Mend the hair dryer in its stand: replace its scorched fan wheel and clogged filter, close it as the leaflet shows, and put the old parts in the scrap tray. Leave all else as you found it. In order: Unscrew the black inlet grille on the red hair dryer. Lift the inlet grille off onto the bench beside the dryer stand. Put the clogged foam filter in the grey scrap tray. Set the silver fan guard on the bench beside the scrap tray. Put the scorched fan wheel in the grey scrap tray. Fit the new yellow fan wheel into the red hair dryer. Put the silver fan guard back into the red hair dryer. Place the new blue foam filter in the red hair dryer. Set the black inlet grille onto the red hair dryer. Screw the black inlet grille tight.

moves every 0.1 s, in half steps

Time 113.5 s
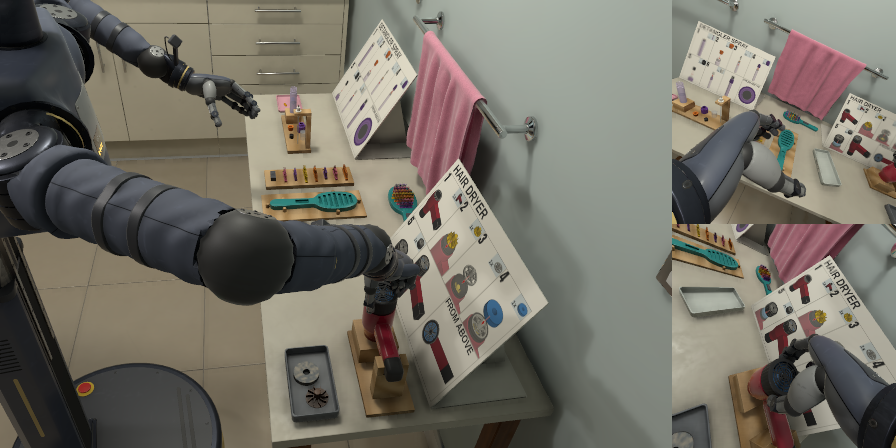C539 R536688432500600500556500583056t515511624i524582626m506582625r490540566l478540559e488596355 L454664547556554438426500433088t515505624i521402626m504402625r487401622l472401605e339603574

R500500500500504500500t500499500i500495500m500501500e497510493
R500500500500506500500t501506500i499497500m500496500e497510493
R500500498500510500500t502520497i499491499m500489498r500500498l501500498e497510493
R498502498500518500500t503534493i498485498m500484496r500500497
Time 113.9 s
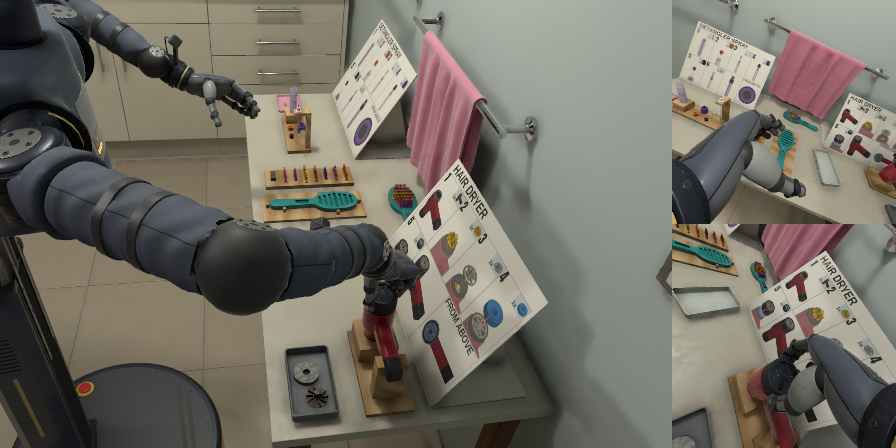C539 R536688432500600500562500578053t515513624i524580626m506581625r490540565l479540558e487598354 L454664547556554438426500433088t515505624i521402626m504402625r487401622l472401605e339602574

R498502500500526500500t503536491i498482497m499482495r500500497l501500497
R498502500500542500500t503536491i498480497m499480495r500500497
R500502500500558500500i498480496r500500497l500500498
R500502500500564500500r500500497l500500498
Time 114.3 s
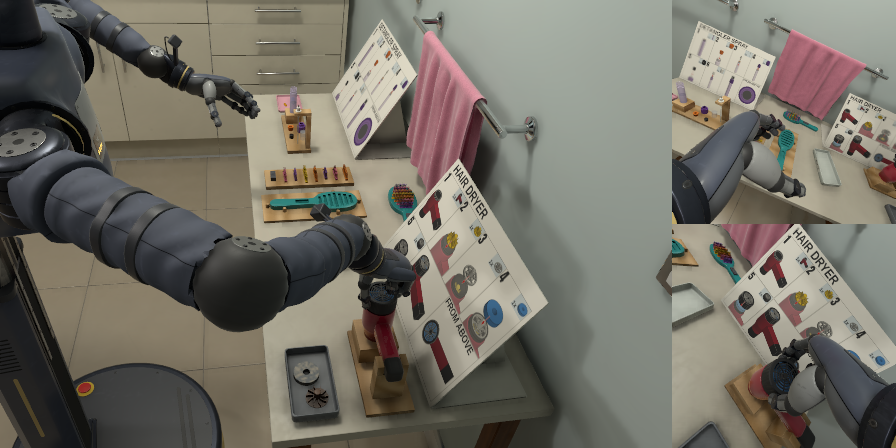C539 R536688432500600500582500557052t514514624i524580626m505581625r490540562l479540556e487603352 L454664547556554438426500433088t515505624i521402626m504402625r487401622l472401605e339603574

R500502498500578500500t504536490r500500497l500500498e516522525
R500502498500596500500e528518548
R500502500500604500500r500501497l500501498e534518569
R500502502500606500500e536520582
